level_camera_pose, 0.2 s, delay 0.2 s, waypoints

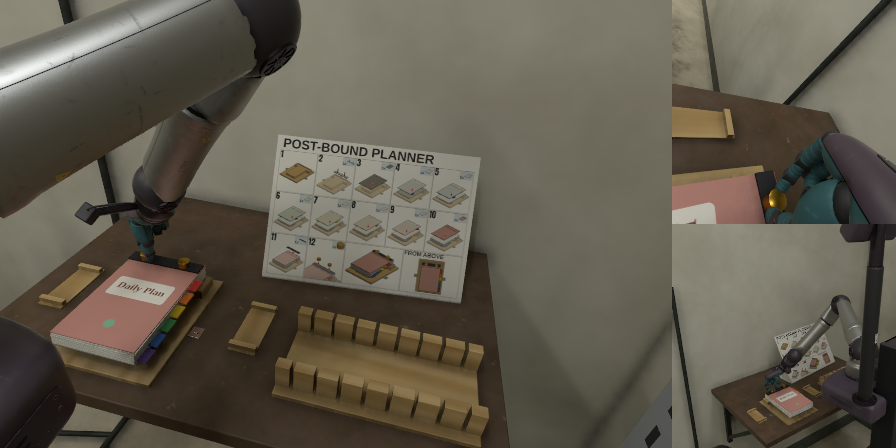R -332 513 669, -4 100 6, -59 -7 80, 6, tips 15 32 124, 16 61 125, 7 44 65, -10 41 58, -21 40 53. Base. Camera 592, 4 53 84, 100 -7 0
R417628417496600506441493580006t500500500i500500500m500500500r500500500l500500500 B500500500

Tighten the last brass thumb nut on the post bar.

R417628417497600506463493593000t504535483i506465482m500501498r500501498l500500499 B500500501
